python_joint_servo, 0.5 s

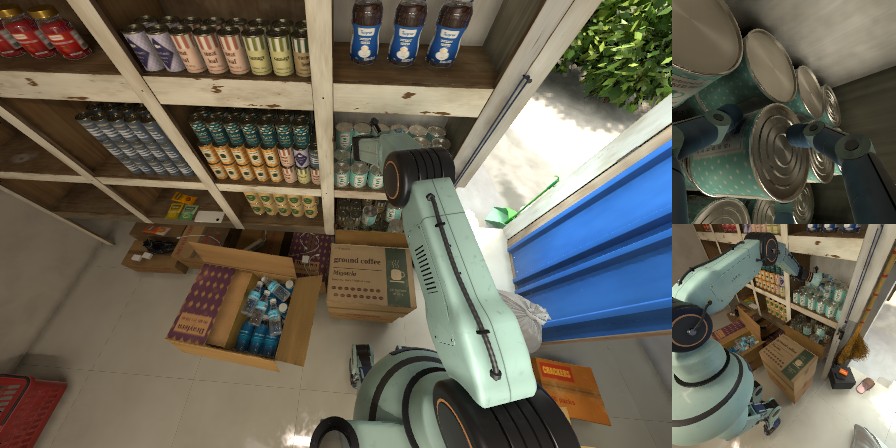R joints -13 64 55 88 -51 0, 797 -9 501, 67 -63 -38, -46 -76 46, 55, tips 0 -45 146, 9 6 145, -44 25 146. Torso joints 288. Base. Camera 41 213 1079, 52 2 -85, 4 -100 0
arm.servo_j([-0.225, 1.125, 0.967, 1.545, -0.891, 0.006])
arm.gripper.move(0.055)
arm.move_thumb(0.000, -0.045, 0.146)
arm.move_index(0.009, 0.006, 0.145)
arm.move_middle(-0.044, 0.025, 0.146)
torso.move(0.288)
base.move(0.000, 0.000, 0.000)

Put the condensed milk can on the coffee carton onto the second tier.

arm.servo_j([-0.224, 1.136, 0.961, 1.538, -0.890, 0.014])
arm.gripper.move(0.040)
arm.move_thumb(0.000, -0.019, 0.138)
arm.move_index(-0.007, -0.003, 0.135)
arm.move_middle(-0.011, 0.001, 0.133)
